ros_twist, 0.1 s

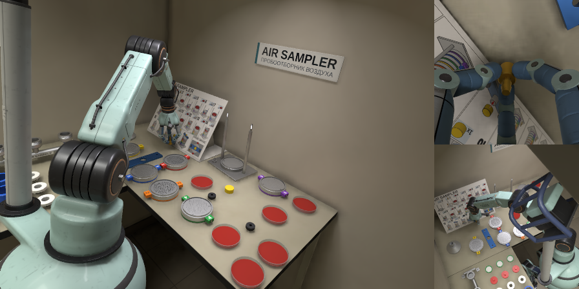R 529 300 49, 10 -2 -100, -30 95 -4, 14, tips 0 -14 145, 13 7 145, -13 7 145. Base. Camera -297 -462 586, 77 47 -43, 56 -82 10

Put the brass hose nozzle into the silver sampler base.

twist: {linear: {x: 0.012, y: -0.182, z: 0.021}, angular: {x: -0.03, y: 0.01, z: -0.08}}
gripper: {position: 0.000}
thumb: {thumb_x: 0.000, thumb_y: 0.000, thumb_z: 0.000}
index: {index_x: 0.000, index_y: 0.000, index_z: 0.000}
middle: {middle_x: 0.000, middle_y: 0.000, middle_z: 0.000}
cmd_vel: {linear: {x: 0.000, y: 0.000}, angular: {z: 0.00}}
